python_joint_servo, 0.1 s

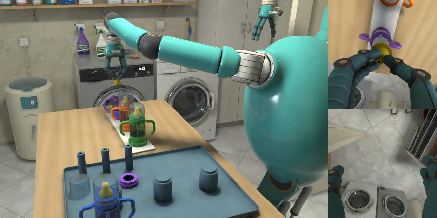R joints 0 136 38 107 138 -92 -51, 336 -284 338, 0 0 -100, 0 100 0, 126, tips 0 -75 146, 12 74 147, -12 74 147. L joints 98 66 -69 52 -86 101 91, 581 426 202, -1 1 -100, 12 99 1, 4, tips 0 10 145, 12 -10 146, -12 -12 147. Torso joints 468. Base. Camera -595 1083 580, 73 -57 -37, -62 -79 0
right.servo_j([0.000, 2.371, 0.665, 1.867, 2.412, -1.608, -0.893])
right.gripper.move(0.126)
right.move_thumb(0.000, -0.075, 0.146)
right.move_index(0.012, 0.074, 0.147)
right.move_middle(-0.012, 0.074, 0.147)
left.servo_j([1.713, 1.149, -1.212, 0.902, -1.508, 1.770, 1.595])
left.gripper.move(0.004)
left.move_thumb(0.000, 0.010, 0.145)
left.move_index(0.012, -0.010, 0.146)
left.move_middle(-0.012, -0.012, 0.147)
torso.move(0.468)
base.move(0.000, 0.000, 0.000)

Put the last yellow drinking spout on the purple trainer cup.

right.servo_j([-0.001, 2.373, 0.665, 1.866, 2.413, -1.608, -0.893])
left.servo_j([1.689, 1.154, -1.195, 0.885, -1.478, 1.757, 1.574])
left.gripper.move(0.000)
left.move_thumb(0.000, 0.004, 0.143)
left.move_index(0.012, -0.006, 0.145)
left.move_middle(-0.012, -0.006, 0.145)
